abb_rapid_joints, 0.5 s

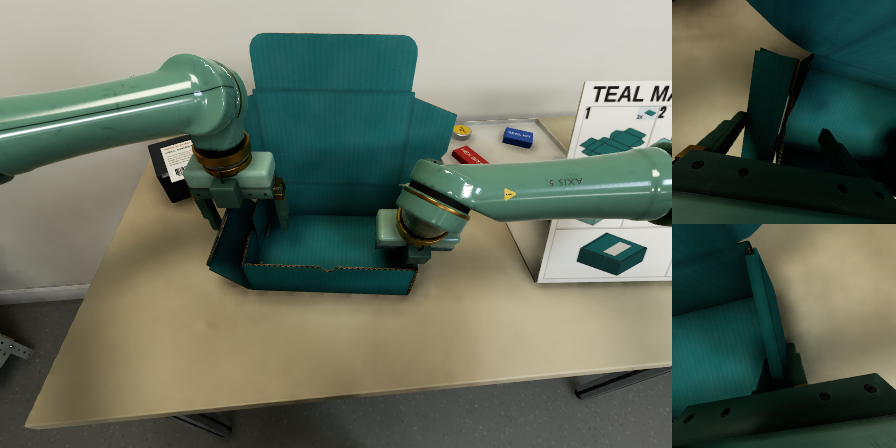R joints 100 33 -102 116 -147 92 -118, 513 -114 18, 33 -1 -94, -3 -100 0, 9. L joints 101 35 -89 101 122 -107 99, 525 139 76, 0 -3 -100, -2 -100 3, 101. Torso joints 207. Base. Head 0 50. Camera 202 1 455, 64 0 -77, 0 -100 0
T_ROB_R: MoveAbsJ [99.9,33.2,-102.2,115.5,-147.4,92.5,-117.7], vmax, fine, tool0;
T_ROB_R: g_MoveTo 9.3;
T_ROB_L: MoveAbsJ [100.7,34.7,-88.7,100.5,121.9,-107.3,98.6], vmax, fine, tool0;
T_ROB_L: g_MoveTo 100.7;
Set_torso [206.7];
Set_base [0.0,0.0,0.0];
Set_head [0.1,50.0];

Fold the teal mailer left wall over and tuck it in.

T_ROB_R: MoveAbsJ [98.9,33.1,-103.1,115.5,-149.5,91.5,-116.6], vmax, fine, tool0;
T_ROB_R: g_MoveTo 7.6;
T_ROB_L: MoveAbsJ [101.5,33.6,-88.4,100.2,122.8,-107.2,99.3], vmax, fine, tool0;
T_ROB_L: g_MoveTo 100.6;
Set_base [0.0,0.1,0.0];
